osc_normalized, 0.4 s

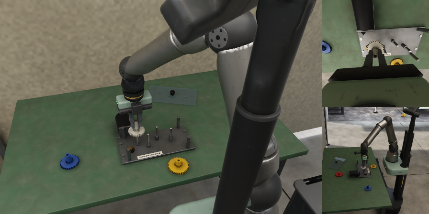R 423 233 116, 0 0 -100, 5 -100 0, 14. Base. Camera -287 332 750, 76 -20 -62, -26 -97 0

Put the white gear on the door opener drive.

[-0.003, 0.000, -0.051, 0.000, 0.000, 0.000, 1.00, 0.000, 0.000, 0.000]
